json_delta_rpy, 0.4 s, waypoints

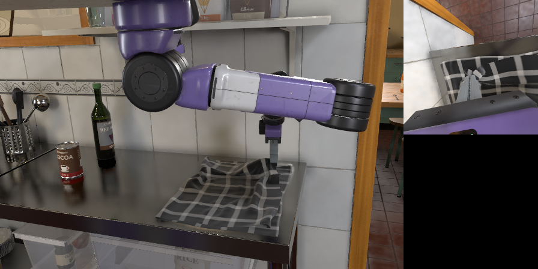R 755 205 963, 18 22 -96, -61 -74 -28, 2. Camera 56 -740 1416, 41 86 -30, 90 -44 -5

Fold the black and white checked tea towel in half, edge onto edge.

{"arm": {"position": {"x": -16.1, "y": -17.8, "z": -41.5}, "rotation": {"roll": 0.2, "pitch": -0.3, "yaw": 0.5}, "grip": 0.04}}
